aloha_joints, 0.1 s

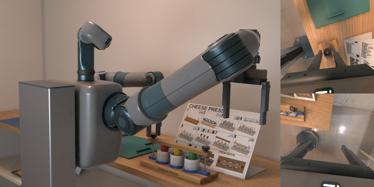R joints 17 119 4 120 -55 94 -152, 352 -482 330, 0 0 -100, 0 -100 0, 128. L joints 94 30 -84 116 -83 95 -10, 508 88 146, 0 0 -100, 99 -12 0, 44. Torso joints 705. Base. Camera -814 -1181 592, 69 71 -14, 72 -70 1
[1.639, 0.515, -1.467, 2.032, -1.455, 1.665, -0.168, 0.35, 0.298, 2.073, 0.064, 2.097, -0.960, 1.638, -2.655, 1.00, 0.705, 0.000, 0.000, 0.000]

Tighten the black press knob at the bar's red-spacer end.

[1.638, 0.515, -1.465, 2.032, -1.454, 1.667, -0.201, 0.16, 0.298, 2.073, 0.064, 2.097, -0.960, 1.638, -2.655, 1.00, 0.705, 0.000, 0.000, 0.000]
